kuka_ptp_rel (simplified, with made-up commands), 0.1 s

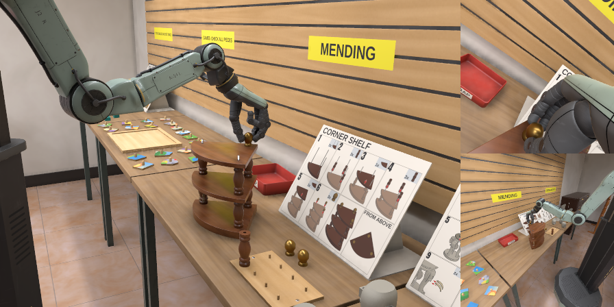R joints 44 18 92 -11 -74 16, 511 -445 249, 0 0 -100, 49 -87 0, 20, tips 19 36 148, 31 75 150, 8 75 149, -14 51 69. Torso joints 821. Base. Camera -750 -599 576, 95 16 -29, 16 -99 0

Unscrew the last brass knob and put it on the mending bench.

PTP_REL {A1 0.94, A2 0.14, A3 0.01, A4 2.98, A5 0.11, A6 -5.07}
GRIP(4.9)
SET_thumb({thumb_x -0.1, thumb_y 2.3, thumb_z -0.1})
SET_index({index_x -1.0, index_y -1.2, index_z -0.1})
SET_middle({middle_x 0.2, middle_y -1.4, middle_z -0.5})
